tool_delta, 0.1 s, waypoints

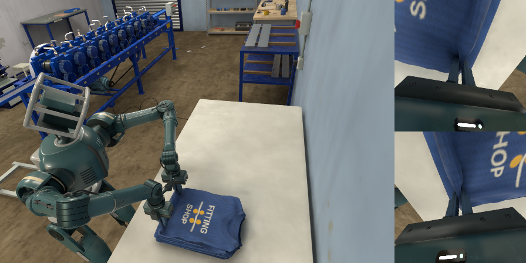R -207 929 652, 6 100 -2, 96 -6 -27, 8. L -154 928 823, 7 100 -2, -96 8 27, 9. Base. Camera 1817, -4 58 81, 100 7 0

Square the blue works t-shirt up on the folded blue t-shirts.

R499495501502500500498 L499506501498500500496 B501500500
